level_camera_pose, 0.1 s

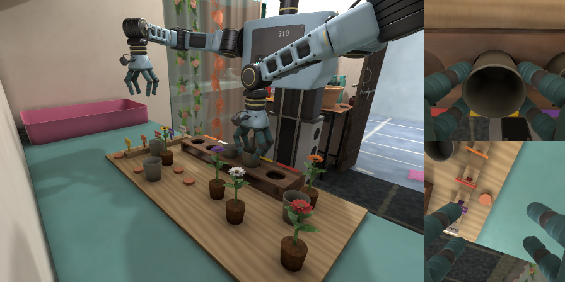R -269 128 864, 0 100 0, -92 0 39, 57, tips 19 -37 131, 19 37 131, -19 37 131, -19 -37 131. L 122 269 607, 0 100 0, -67 0 74, 38, tips 19 27 130, 19 -27 131, -19 -28 131, -19 28 131. Base. Camera 368, 0 36 93, 100 0 0
R433532466500600500408500539057t500500500i500500500m500500500r500500500 L530567402500600500433500574038t500500500i500500500m500500500r500500500 B500500500

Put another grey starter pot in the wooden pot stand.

Ri500500501m500500501r500500501 L531572402500600500433500574023t500494499i500511498m500512497r500488498
